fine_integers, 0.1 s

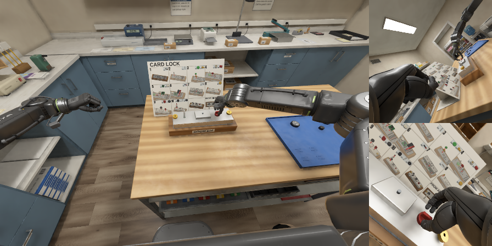R 605 -219 104, 6 1 -100, 100 7 6, 22, tips 12 22 105, 20 56 105, 5 57 105, -8 34 55, -18 33 50. L 597 320 171, 29 -62 -73, -24 69 -68, 0, tips 29 -54 85, 17 -35 54, 4 -34 54, -8 -32 49, -19 -32 46. Base. Head -5 48. Camera 133 -6 555, 66 -6 -75, -9 -100 0
60465,-21943,10429,21197,22654,756,2227,1202,2158,10455,2011,5625,10490,536,5664,10514,-848,3418,5546,-1774,3273,4998,59744,32033,17060,-5006,27133,-10538,0,2935,-5448,8549,1686,-3474,5355,442,-3398,5367,-822,-3178,4917,-1871,-3169,4600,0,0,0,-859,8377

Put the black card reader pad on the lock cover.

60389,-21877,11566,21195,22653,754,2930,1302,1658,10455,2011,6225,10490,536,6264,10514,-849,3424,5561,-1778,3305,4970,59761,32040,17040,-5007,27134,-10534,0,2895,-5520,8541,1689,-3472,5344,442,-3401,5360,-837,-3197,4969,-1827,-3116,4592,-3,7,0,-861,8377
